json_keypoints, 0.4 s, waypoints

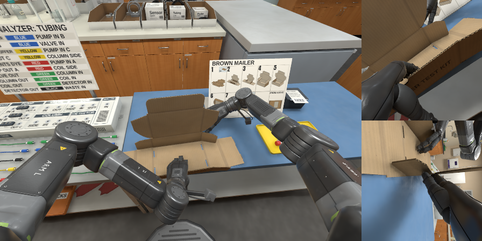R 576 -144 844, 40 51 -76, -68 72 13, 29, tips 55 104 74, 26 143 97, 5 153 102, -18 145 98, -39 121 88. L 319 -34 807, 18 -14 -97, -98 4 -18, 96, tips 15 12 123, 21 -106 124, 4 -106 125, -12 -107 122, -28 -103 103. Base. Head -3 46. Camera 85 -5 1398, 67 -3 -74, -5 -100 0
{"right": {"points": [527.8, -205.6, 935.2, 592.8, -161.9, 841.0, 559.8, -126.8, 847.1], "thumb": [54.8, 104.3, 74.1], "index": [26.4, 142.7, 96.9], "middle": [4.5, 153.1, 102.0], "ring": [-17.7, 144.8, 97.6], "little": [-39.4, 120.8, 88.0]}, "left": {"points": [298.3, -16.7, 924.0, 262.4, -31.7, 796.5, 376.3, -36.5, 817.8], "thumb": [15.2, 12.5, 122.8], "index": [21.2, -105.6, 123.9], "middle": [4.2, -106.2, 125.2], "ring": [-12.3, -106.5, 122.0], "little": [-28.0, -102.9, 103.1]}, "base": [0.0, 0.0, 0.000], "head": [-0.050, 0.801]}

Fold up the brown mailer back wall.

{"right": {"points": [525.0, -197.0, 941.5, 585.2, -163.2, 840.4, 551.6, -128.1, 843.9], "thumb": [55.0, 104.5, 74.4], "index": [28.4, 144.0, 95.3], "middle": [4.6, 153.1, 101.9], "ring": [-17.7, 144.9, 97.4], "little": [-40.0, 122.9, 85.1]}, "left": {"points": [304.0, -15.6, 915.5, 262.5, -30.3, 789.7, 377.2, -35.4, 805.9], "thumb": [15.2, 12.6, 123.3], "index": [21.1, -105.7, 123.9], "middle": [3.9, -105.0, 126.9], "ring": [-12.3, -106.1, 122.0], "little": [-28.3, -103.4, 102.3]}, "head": [-0.052, 0.800]}
